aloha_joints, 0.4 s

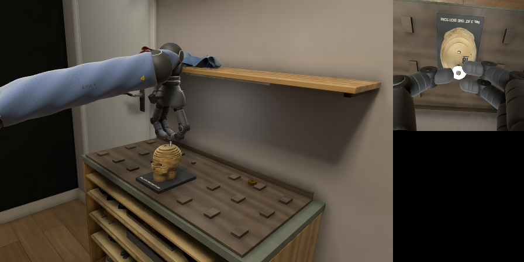R joints 38 5 22 70 -32 -108 -66, 922 -448 156, 2 0 -100, 25 97 0, 10, tips 0 -19 159, 15 15 160, -15 13 160. Torso joints 947. Base. Camera 196 -954 441, 84 47 -28, 50 -86 4
[0.655, 0.087, 0.391, 1.222, -0.560, -1.882, -1.152, 0.07, 0.000, -0.019, 0.159, 0.015, 0.015, 0.160, -0.015, 0.013, 0.160, 0.947, 0.000, 0.000, 0.000]

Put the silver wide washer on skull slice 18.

[0.650, 0.092, 0.386, 1.210, -0.560, -1.865, -1.149, 0.00, 0.000, -0.015, 0.157, 0.015, 0.012, 0.159, -0.015, 0.011, 0.159, 0.947, 0.000, 0.000, 0.000]
